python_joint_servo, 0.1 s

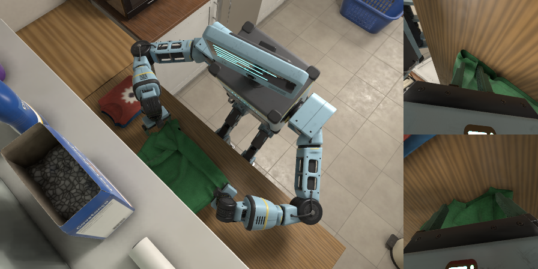R joints 92 56 -68 121 81 -99 -18, 425 -256 933, 0 0 -100, -98 17 0, 110. L joints 89 43 -67 98 107 -95 -31, 431 162 928, -42 -37 -83, 90 -1 -44, 27. Torso joints 430. Base. Camera 691 258 2134, -29 -26 -92, -69 72 2
right.servo_j([1.611, 0.969, -1.190, 2.106, 1.421, -1.732, -0.312])
right.gripper.move(0.110)
left.servo_j([1.560, 0.745, -1.162, 1.713, 1.868, -1.667, -0.534])
left.gripper.move(0.027)
torso.move(0.430)
base.move(0.000, 0.000, 0.000)

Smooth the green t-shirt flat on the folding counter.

right.servo_j([1.647, 0.959, -1.165, 2.096, 1.462, -1.770, -0.310])
right.gripper.move(0.104)
left.servo_j([1.605, 0.744, -1.143, 1.698, 1.881, -1.710, -0.527])
left.gripper.move(0.032)
